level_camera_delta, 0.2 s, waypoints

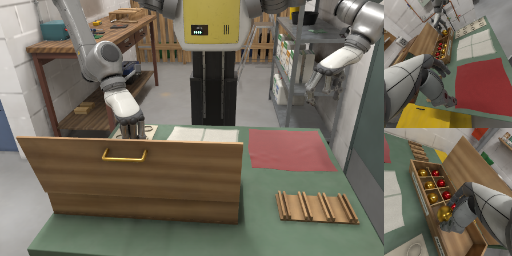R -166 408 701, -1 100 4, 53 4 -85, 28, tips 13 18 134, 16 78 135, 7 48 68, -11 47 60. L 369 338 804, 0 100 0, 93 0 36, 68, tips 12 -9 134, 26 -93 136, 7 -93 135, -11 -44 71. Base. Camera 539, -1 47 88, 100 3 0

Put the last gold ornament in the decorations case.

R514521476499501501485t500511498i501488498m500500500r500500500 L500500500500500500501t500500500i500500500m500500500r500500500 B500500500
